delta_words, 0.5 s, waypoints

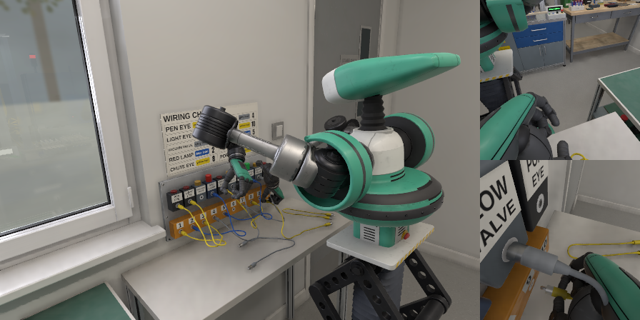R 96 583 1314, -46 87 18, 75 27 60, 2, tips 17 34 106, 19 58 108, 7 44 64, -11 42 57, -22 42 52. L -56 387 929, -45 84 -29, -65 -9 75, 13, tips 18 -27 106, 17 -67 107, 7 -43 74, -10 -40 66, -21 -39 59. Base. Camera 666, -1 27 96, 100 5 0

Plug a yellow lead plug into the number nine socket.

R left 4 away 3 tipnear 1 cw 1 tipright 1 close 2t501506497i501493497m500501499r501500500l500500500 L right 0 close 1t500500500i500500501m500499499r500500500l499499499 B500500500
